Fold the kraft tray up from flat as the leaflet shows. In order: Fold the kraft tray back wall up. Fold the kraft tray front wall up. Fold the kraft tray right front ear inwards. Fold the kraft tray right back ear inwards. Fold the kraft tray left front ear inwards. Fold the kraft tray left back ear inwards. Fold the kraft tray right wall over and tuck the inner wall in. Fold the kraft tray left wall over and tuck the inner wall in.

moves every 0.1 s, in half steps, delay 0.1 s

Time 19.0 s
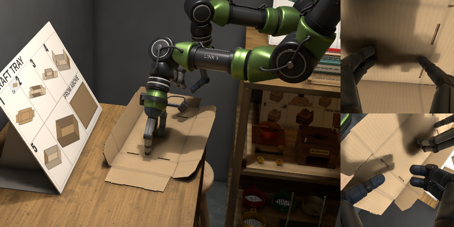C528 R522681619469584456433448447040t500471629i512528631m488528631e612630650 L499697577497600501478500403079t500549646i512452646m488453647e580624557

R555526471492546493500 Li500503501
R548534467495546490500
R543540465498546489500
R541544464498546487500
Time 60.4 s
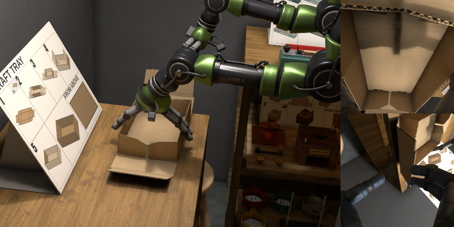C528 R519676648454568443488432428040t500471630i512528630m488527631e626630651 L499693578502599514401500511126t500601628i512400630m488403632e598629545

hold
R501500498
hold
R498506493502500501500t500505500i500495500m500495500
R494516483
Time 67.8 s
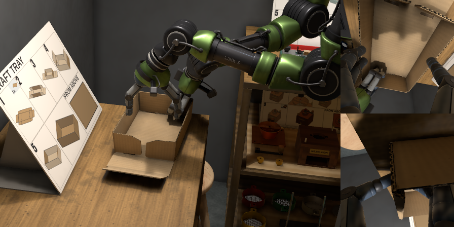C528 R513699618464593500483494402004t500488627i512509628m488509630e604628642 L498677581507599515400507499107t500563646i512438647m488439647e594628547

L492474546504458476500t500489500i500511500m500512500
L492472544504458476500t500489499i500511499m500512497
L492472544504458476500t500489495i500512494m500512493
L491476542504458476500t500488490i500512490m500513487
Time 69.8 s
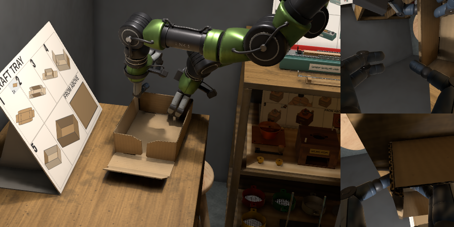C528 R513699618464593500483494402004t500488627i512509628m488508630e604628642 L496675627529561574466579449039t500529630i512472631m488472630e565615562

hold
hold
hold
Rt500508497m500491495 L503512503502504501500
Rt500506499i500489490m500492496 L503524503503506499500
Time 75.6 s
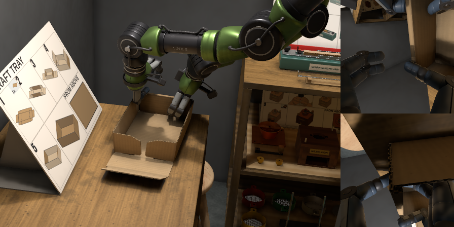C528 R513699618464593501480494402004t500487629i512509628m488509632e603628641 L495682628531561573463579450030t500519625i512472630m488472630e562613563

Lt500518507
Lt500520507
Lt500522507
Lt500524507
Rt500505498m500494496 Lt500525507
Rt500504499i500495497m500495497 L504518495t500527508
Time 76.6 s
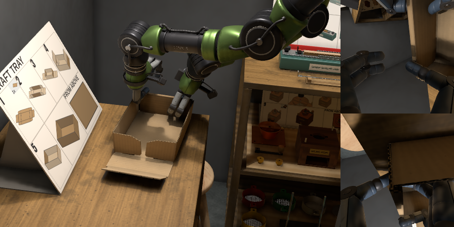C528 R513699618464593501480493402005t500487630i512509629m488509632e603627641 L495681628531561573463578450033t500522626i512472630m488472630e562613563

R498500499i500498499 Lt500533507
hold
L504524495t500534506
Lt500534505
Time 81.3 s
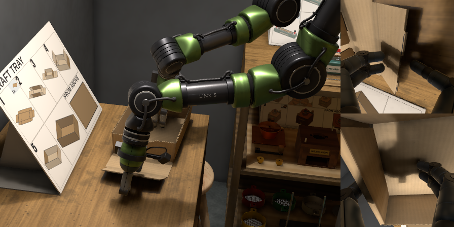C528 R505697611492600504480502402077t500451646i512542645m488548647e578616629 L487699533494592538480536409040t500529629i512472630m488472630e577624538

Ri500520503m500499500
Ri500521502
Ri500522502 L494502500
Rm500499500
Ri500522501
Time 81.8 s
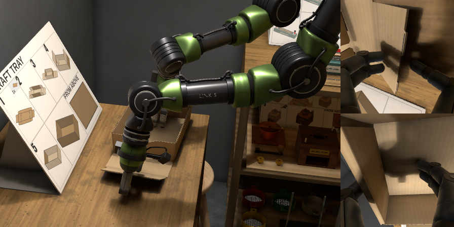C528 R505697611492600504480502402078t500451646i512543646m488549646e578616630 L487699533494592538480536409040t500529629i512472630m488472630e577624538

Ri500523501 L496502501
hold
Ri500523501
Ri500524501
Ri500524500 L500502506
Ri500525500 L505504521498498499500
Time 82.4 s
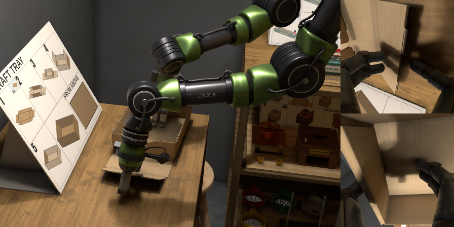C528 R505697611492600504480502402078t500451646i512543646m488548646e579617630 L486699533494592538480536409040t500529629i512472630m488472630e576623538

L512506538
Ri500525500 L513504552
Ri500526500 L513494558
L509474557
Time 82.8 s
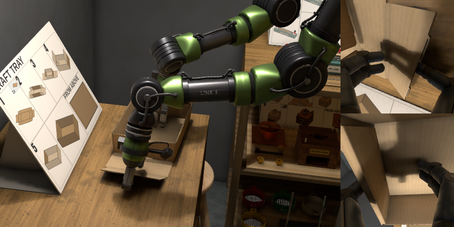C528 R505697612492600504480502402078t500451646i512544646m488548646e579617630 L488699539494593537481535408040t500529629i512472630m488472630e579624540

L508450554
Ri500526499 L507432556
L510428561t500499500
Ri500527499 L513434571t500498500
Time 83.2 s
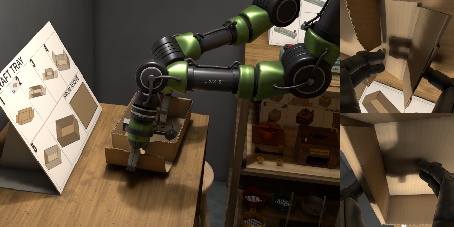C528 R505697612492600504480502402078t500451646i512544646m488548646e579617630 L490691549493593537481535408042t500531630i512472630m488472630e582626542

L515448582t500497500
Ri500527499 L520466592
L517482587t500497500
Ri500528499 L512498560t500497500
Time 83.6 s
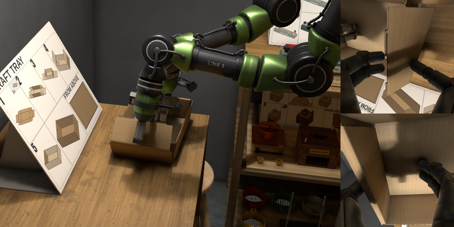C528 R505697612492600504480502402078t500451646i512544646m488548646e579617630 L493681562493593536481534408040t500529629i512472630m488472630e585626545

L506506530
Lt500500501
L498504489507498498500m500501500
L498498459518496502500
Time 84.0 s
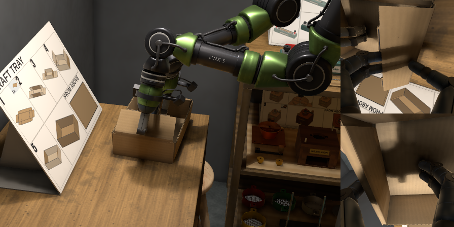C528 R505697612492600504480502402079t500451646i512545645m488548646e579617630 L494680568493593536480535408038t500527629i512472630m488471631e585626547

L499490427530494505500t500502501
L500484406538492507500t500502501
L500480400540492508500
L501482398538490507500
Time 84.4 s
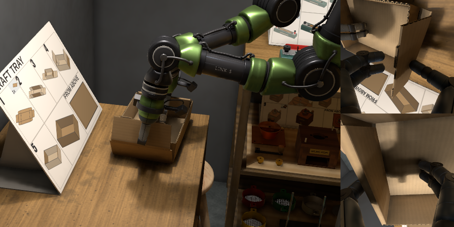C528 R505697612492600504480502402079t500451646i512545645m488548646e579617630 L495678557489585551482549415039t500529630i512472630m488472631e589627543

L502488394535490509500
L504498389531488509500
L505506400526488510500t500500499
L501506432
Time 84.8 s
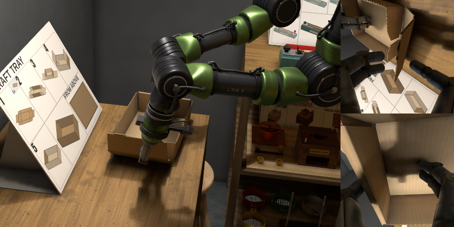C528 R505697612492600504480502402079t500451646i512545645m488548646e579617630 L495675539482572567484565425040t500529630i512472630m488472631e591628537

hold
hold
hold
hold
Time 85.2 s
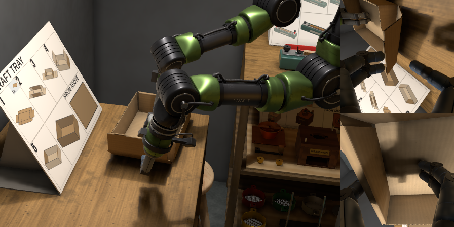C528 R505697612492600504480502402079t500451646i512545645m488548646e579617630 L496676533478568570485568428040t500529629i512472630m488472631e591628535

hold
L496504499
hold
L496504499
L496504499
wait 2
Ri500528498
Lt500498500i500502500m500502500
L497510501t500495500i500505500m500505500
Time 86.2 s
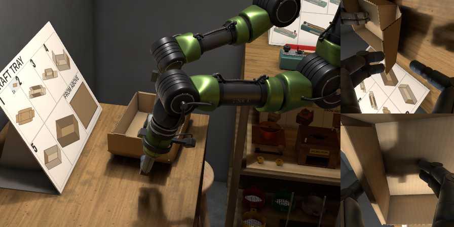C528 R505697612492600504480502402079t500451646i512545645m488548646e579617630 L496676533478569569485568428039t500529629i512472630m488472631e591628535

L496522505503500499500
L497546508t500495500i500505500m500505500
Ri500527499 L498566510t500497499i500502499m500502499
L503564522t500499500i500501500m500501500
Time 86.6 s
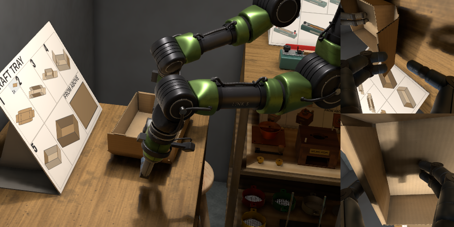C528 R505697612492600504480502402079t500451646i512545645m488548646e579617630 L496680534479568570485569429029t500524629i512477630m488477630e591628535

R503528499 L505546538t500497499i500503499m500503499
L510516555t500493497i500506498m500506498
Ri500527499 L513490564t500491495i500508497m500507497
L513476575t500502501i500499501m500499501
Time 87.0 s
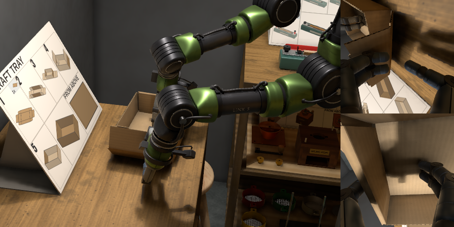C528 R505697612492600504480502402079t500451646i512545645m488548646e579617630 L497687541479568570485569429021t500519627i512481629m488481629e593628537

L516478585t500505503i500496503
L518492590
L518506585i500496502
L512516560i500497502
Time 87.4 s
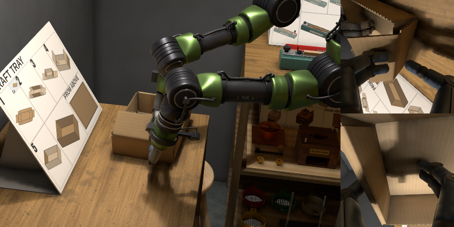C528 R505697612492600504480502402079t500451646i512545645m488548646e579617630 L500684555478568570485568429025t500522629i512480630m488480630e599629540

Ri500526499 L504518529
L500522511491500501500i500496502
L500524506477500504500
R503524499 L500524506468500507500i500497502
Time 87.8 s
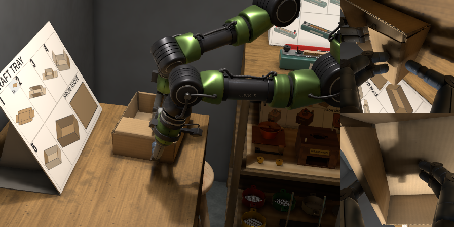C528 R505697612492600504480503402079t500451646i512545645m488548646e579617630 L501686560478570568485567427026t500522629i512478630m488479630e601629541

R502516501508502503500 L500522506463500508500i500498502
R503502499503502503500 L499520504465500508500i500500502
R501486498499502504500i500526499 L497518501468500507500
R499470497495502502500 L498516499469500508500i500503501
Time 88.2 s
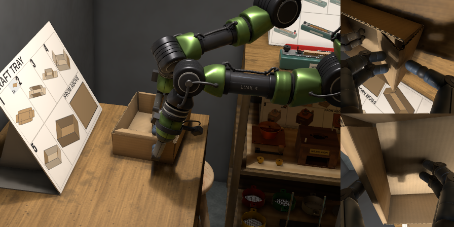C528 R505697612491600503480502402082t500451646i512552646m488548646e580617630 L501689561476580555482552416028t500522629i512475632m488479630e604630542

R498452499492502504500i500494501 L502512501470500506500i500504500
R503448503488502504500i500481502 L506512502472500507500i500505499
R504448506486500503500i500480502 L506512502475500506500i500505499
R504450508484498503500i500486501 L504516501477500504500i500506499
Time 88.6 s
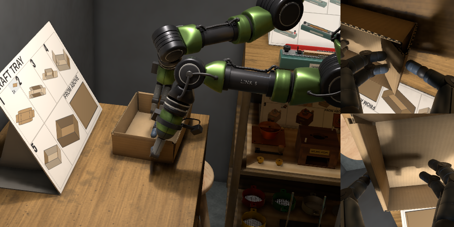C528 R504690611489599498479496402085t500451646i512558647m488548646e583620632 L501691561472588539481535408028t500522629i512476632m488479630e605630543

R502454507484498503500i500493500 L502516501479500505500
R502456507484498503500 L500514500479500505500
R502454507483498505500 L500514500479500505500i500504498
R500452506482496504500 L503514499480500503500
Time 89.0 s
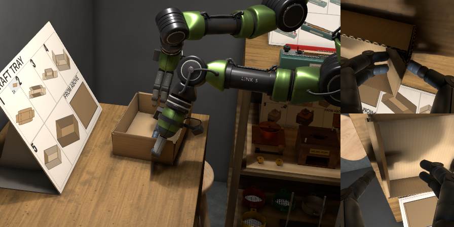C528 R504682612488599488480486403080t500451646i512548647m488548646e587622636 L501694561470591528480522405026t500522629i512479631m488479630e606630543

R497452508479494505500 L503514499482500504500
R493452506477492504500 L503514499482500504500i500501499
R493454508477492504500 L503516499481500506500i500501500
R494466504482494504500 L501514498483500505500
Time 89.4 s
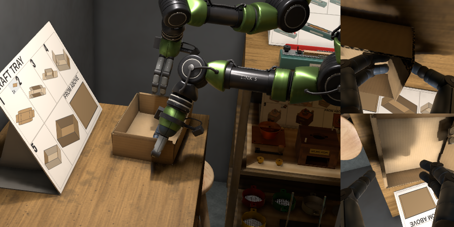C528 R503673613486596476484474405080t500451646i512548647m488548646e589623639 L501696561468593518479511403026t500523629i512480630m488479630e605630544

R497480503 Li500501500
R500492500496498501500
L503502499500500500500i500501500
L503502499
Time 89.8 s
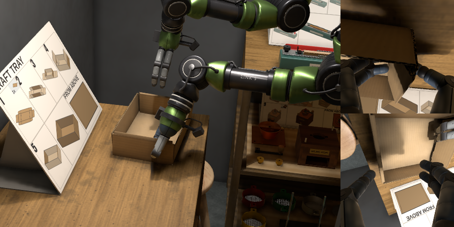C528 R503670613485594469487467406080t500451646i512548647m488548646e590624641 L501697561466593512479505402027t500523629i512479630m488479630e604630544

hold
Li500502501
R497500490495498502500t500506497i500493496m500493496 L501502496i500500501m500505500
R486502469482492504500t500511490i500488489m500488489 L501504492
R473506445468484505500t500512487i500487486m500487486 L501506485503502499500
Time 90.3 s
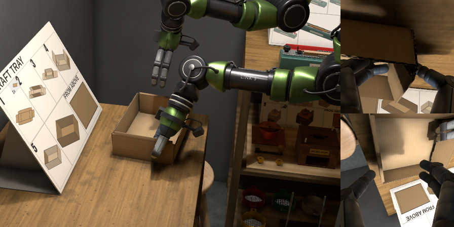C528 R503670613485594469487467407077t500452645i512546646m488547646e590624641 L501697561466593513479506402026t500523629i512479630m488480630e605630544

R465506434459480506500t500513487i500488488m500488488 L502506484t500498499i500502499m500501499
R462506424459482508500t500507495i500499499m500499499 L502506484t500491496i500507497m500506497
R460504411461490509500t500507498i500496499m500496499 Lt500485492i500511495m500510495
R458502399463498508500t500503498i500497498m500497498 Lt500483490i500513494m500513494
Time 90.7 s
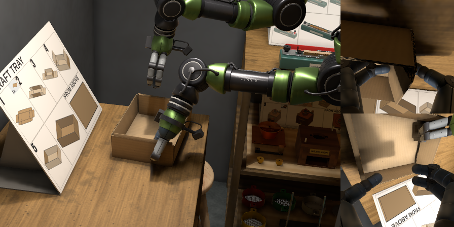C528 R497671602486585449497449414047t500467632i512531633m488532633e587623641 L501698558467593514478507403025t500522629i512479631m488482630e605630544

R457498391464504504500i500497496m500497496 Lt500487492i500512494
R455496390466506505500m500498498 Lt500488494i500513494m500514493
R452498391466508505500t500501499i500499499m500498499 Lt500491497
R453502389471506504500 Lm500513494
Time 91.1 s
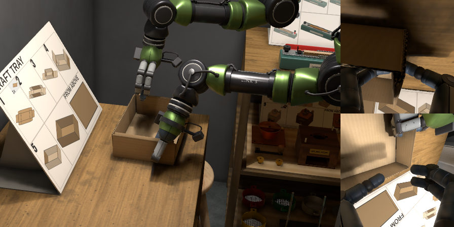C528 R489671584484572433499432427042t500470630i512529631m488529631e580619637 L501698558467593514478507403013t500514624i512483629m488485629e605630544

R463508386480504503500m500499500 Lt500491498i500511495m500513494
R472516390489502500500
R481530406496502501500 Lt500491497i500511495m500513493
R489536432
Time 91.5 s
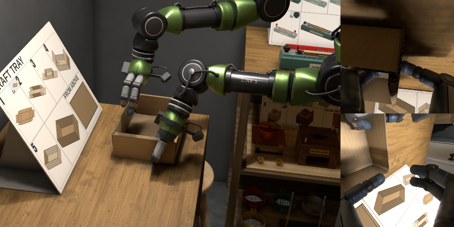C528 R482672565481562424498423437040t500471630i512528631m488528631e571612630 L501698558467593514478507403007t500511625i512487629m488488630e605630544

R494526464 L502498501502500501500t500492497i500511494m500514492
hold
R503502499
Lt500490496i500510495m500513492
